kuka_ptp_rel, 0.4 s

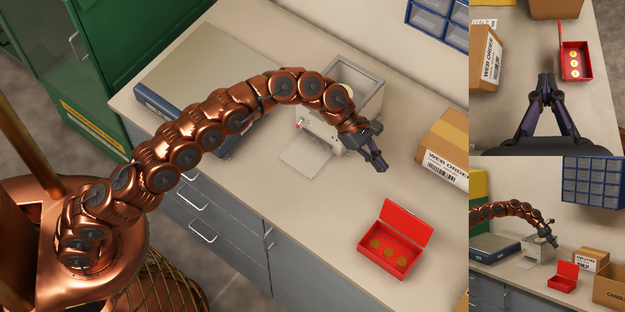R joints 3 20 -16 7 -31 25 76, 824 70 1096, 52 -54 -67, -71 -71 2, 0. Torso joints 620. Camera 527 -726 2549, -4 51 -86, 99 -8 -9

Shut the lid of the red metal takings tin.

PTP_REL {A1 0.67, A2 0.96, A3 -0.19, A4 -0.98, A5 -2.32, A6 0.47, A7 0.94}
GRIP(0.9)
